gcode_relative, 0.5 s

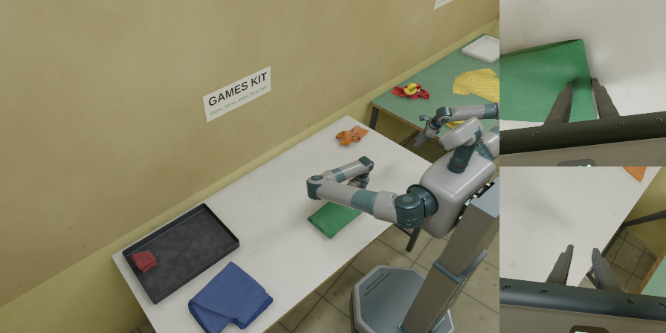R 448 -482 170, 35 1 -94, 48 -86 17, 38. L 462 37 20, 0 23 -97, 0 -97 -23, 38. Base. Camera -313 1221 1625, 59 -40 -70, -61 -79 -6

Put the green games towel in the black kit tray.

T2 G91 G1 X-0.1 Y5.1 Z0.8 A-0.1 B0.0 C-0.1 S31.5
